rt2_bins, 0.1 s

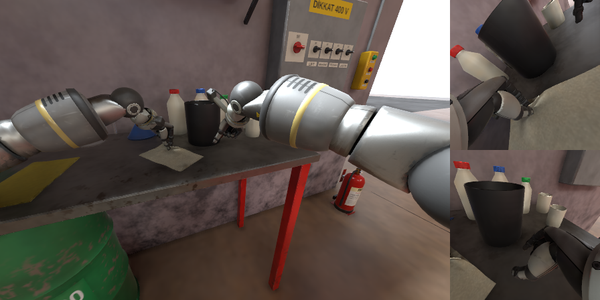R 838 251 960, -2 57 -82, 100 4 1, 23, tips 13 14 105, 13 64 105, 5 36 62, -8 33 55, -18 32 50. L 789 427 920, 12 1 -99, -98 -14 -12, 0, tips 12 -33 105, 14 -44 106, 5 -38 53, -8 -36 47, -18 -35 43. Head 24 24. Camera 408 37 1128, 83 37 -41, 41 -91 0

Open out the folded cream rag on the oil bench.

0 123 135 128 129 126 127 177 128 128 128 128 128 128 128 128 128 128 128 128 128 128 128 127 128 133 125 128 123 255 128 128 128 128 128 128 128 128 128 128 128 128 128 128 128 128 128
